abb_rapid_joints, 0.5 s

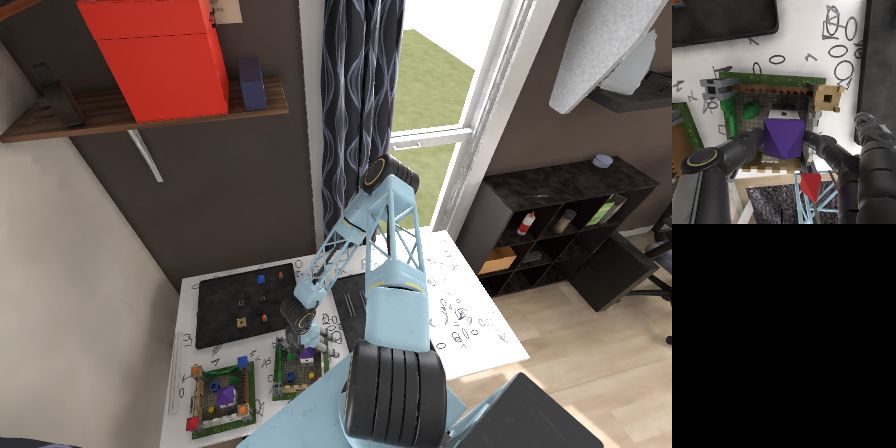R joints 47 85 35 129 54 -47 37, 420 -34 118, -2 -1 -100, -55 -83 2, 46, tips 0 -37 175, 30 99 175, 0 33 178, -30 108 171. Torso joints 790. Base. Camera 4 153 1233, 55 -43 -72, -62 -79 0
MoveAbsJ [47.4,84.8,35.4,129.4,53.9,-46.9,37.2], vmax, fine, tool0;
g_MoveTo 46.0;
Set_thumb [0.0,-36.5,175.4];
Set_index [30.3,99.0,175.1];
Set_middle [0.0,32.7,177.7];
Set_ring [-30.3,107.6,170.6];
Set_torso [790.0];
Set_base [0.0,0.0,0.0];

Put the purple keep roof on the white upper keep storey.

MoveAbsJ [47.4,85.0,35.2,129.1,53.7,-46.9,37.3], vmax, fine, tool0;
g_MoveTo 31.4;
Set_thumb [0.0,-22.8,172.0];
Set_index [30.3,98.9,175.2];
Set_middle [0.0,9.8,170.7];
Set_ring [-30.3,107.8,170.6];
Set_base [0.2,0.0,0.0];
